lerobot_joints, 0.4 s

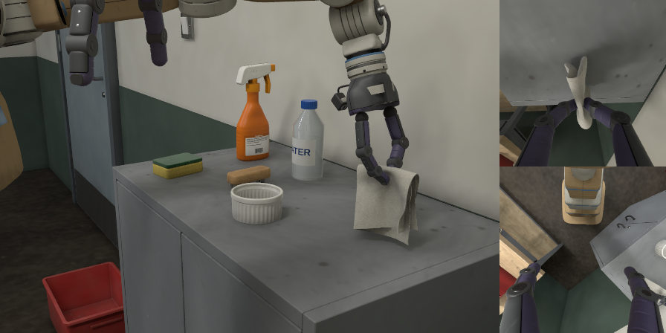R joints 158 -18 -137 77 -12 74 124, 346 13 307, 0 0 -100, 0 100 0, 126, tips 0 -74 146, 0 74 147. L joints 102 24 -116 31 -69 33 -30, 585 370 111, 26 -20 -95, 68 73 3, 1, tips 0 7 147, 0 -10 148. Torso joints 536. Camera 561 -423 349, -22 93 -28, 97 23 0
{"right_j1.pos": 157.7, "right_j2.pos": -18.2, "right_j3.pos": -136.9, "right_j4.pos": 76.8, "right_j5.pos": -12.5, "right_j6.pos": 73.9, "right_j7.pos": 124.0, "right_grip.pos": 100, "right_thumb_x.pos": 0.0, "right_thumb_y.pos": -74.4, "right_thumb_z.pos": 146.1, "right_index_x.pos": 0.0, "right_index_y.pos": 73.6, "right_index_z.pos": 146.7, "left_j1.pos": 102.2, "left_j2.pos": 24.4, "left_j3.pos": -116.3, "left_j4.pos": 30.8, "left_j5.pos": -69.1, "left_j6.pos": 33.1, "left_j7.pos": -29.7, "left_grip.pos": 1, "left_thumb_x.pos": 0.0, "left_thumb_y.pos": 7.4, "left_thumb_z.pos": 147.4, "left_index_x.pos": 0.0, "left_index_y.pos": -10.1, "left_index_z.pos": 147.6, "t1.pos": 535.9}

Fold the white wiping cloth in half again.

{"right_j1.pos": 157.7, "right_j2.pos": -18.2, "right_j3.pos": -136.9, "right_j4.pos": 76.8, "right_j5.pos": -12.5, "right_j6.pos": 73.9, "right_j7.pos": 124.0, "right_grip.pos": 100, "right_thumb_x.pos": 0.0, "right_thumb_y.pos": -74.4, "right_thumb_z.pos": 146.1, "right_index_x.pos": 0.0, "right_index_y.pos": 73.6, "right_index_z.pos": 146.8, "left_j1.pos": 102.2, "left_j2.pos": 24.4, "left_j3.pos": -116.3, "left_j4.pos": 30.8, "left_j5.pos": -69.1, "left_j6.pos": 33.1, "left_j7.pos": -29.7, "left_grip.pos": 0, "left_thumb_x.pos": 0.0, "left_thumb_y.pos": -0.2, "left_thumb_z.pos": 144.2, "left_index_x.pos": 0.0, "left_index_y.pos": -0.4, "left_index_z.pos": 144.3, "t1.pos": 535.9}
